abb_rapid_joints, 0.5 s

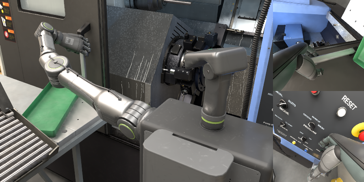R joints 48 127 135 121 -75 51, 336 -368 1290, 0 0 -100, 100 0 0, 114, tips 18 -13 147, 25 124 148, 5 125 149, -15 125 145, -33 123 122. L joints 21 95 35 134 -87 -137, 497 899 1179, 75 27 -60, -29 95 6, 28, tips 18 -34 148, 24 -84 149, 5 -77 149, -15 -77 145, -33 -82 130. Torso joints 671. Camera -669 -224 1754, 75 49 -45, 55 -84 0
T_ROB_R: MoveAbsJ [48.2,126.6,135.0,121.4,-74.8,50.7], vmax, fine, tool0;
T_ROB_R: g_MoveTo 114.2;
T_ROB_R: Set_thumb [17.7,-12.6,147.0];
T_ROB_R: Set_index [25.1,124.1,148.4];
T_ROB_R: Set_middle [4.7,124.6,149.1];
T_ROB_R: Set_ring [-14.9,125.1,144.7];
T_ROB_R: Set_little [-33.4,122.9,122.4];
T_ROB_L: MoveAbsJ [20.7,95.3,35.1,133.6,-87.2,-137.5], vmax, fine, tool0;
T_ROB_L: g_MoveTo 28.3;
T_ROB_L: Set_thumb [17.5,-34.4,147.9];
T_ROB_L: Set_index [24.5,-84.1,149.4];
T_ROB_L: Set_middle [4.7,-76.9,148.7];
T_ROB_L: Set_ring [-14.6,-77.2,144.7];
T_ROB_L: Set_little [-33.4,-82.4,130.3];
Set_torso [670.9];

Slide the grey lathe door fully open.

T_ROB_R: MoveAbsJ [47.5,127.5,135.0,121.6,-73.8,50.3], vmax, fine, tool0;
T_ROB_L: MoveAbsJ [24.6,94.5,32.4,128.1,-88.1,-130.8], vmax, fine, tool0;
T_ROB_L: g_MoveTo 25.6;
T_ROB_L: Set_thumb [17.4,-34.6,147.9];
T_ROB_L: Set_index [25.5,-79.1,148.4];
T_ROB_L: Set_middle [4.8,-77.2,148.8];
T_ROB_L: Set_ring [-14.6,-77.3,144.6];
T_ROB_L: Set_little [-33.4,-78.4,130.3];
